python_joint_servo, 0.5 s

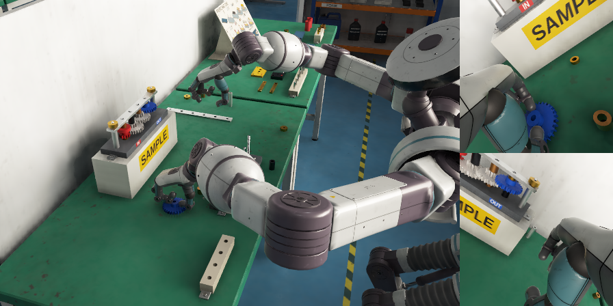R joints 123 41 -70 102 58 -84 54, 848 -122 155, 7 0 -100, 100 6 7, 34, tips 24 21 138, 23 96 140, 9 54 92. L joints -30 122 58 112 59 -55 70, 794 284 10, 6 1 -100, -100 -5 -6, 17, tips 24 -31 133, 26 -83 135, 8 -54 93. Torso joints 280. Base. Camera 266 1194 877, 30 -78 -55, -93 -36 0
right.servo_j([2.150, 0.715, -1.222, 1.781, 1.005, -1.471, 0.935])
right.gripper.move(0.034)
right.move_thumb(0.024, 0.021, 0.138)
right.move_index(0.023, 0.096, 0.140)
right.move_middle(0.009, 0.054, 0.092)
left.servo_j([-0.521, 2.129, 1.016, 1.960, 1.024, -0.965, 1.221])
left.gripper.move(0.017)
left.move_thumb(0.024, -0.031, 0.133)
left.move_index(0.026, -0.083, 0.135)
left.move_middle(0.008, -0.054, 0.093)
torso.move(0.280)
base.move(0.000, 0.000, 0.000)

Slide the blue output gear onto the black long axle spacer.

right.move_thumb(0.023, 0.021, 0.138)
right.move_index(0.024, 0.096, 0.140)
left.servo_j([-0.522, 2.127, 1.015, 1.960, 1.022, -0.964, 1.221])
left.gripper.move(0.011)
left.move_thumb(0.024, -0.035, 0.132)
left.move_index(0.027, -0.075, 0.134)
left.move_middle(0.008, -0.054, 0.091)
